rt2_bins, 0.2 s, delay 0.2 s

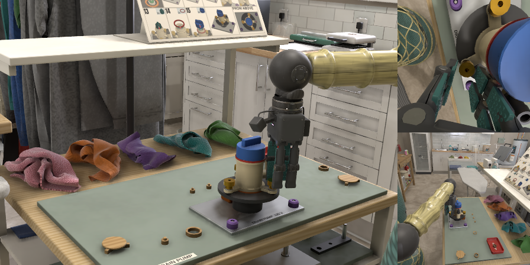R 543 -251 108, 0 0 -100, 80 -59 0, 32. Camera -42 660 533, 64 -71 -30, -73 -68 3

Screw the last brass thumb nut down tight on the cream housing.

0 125 132 128 127 128 56 223
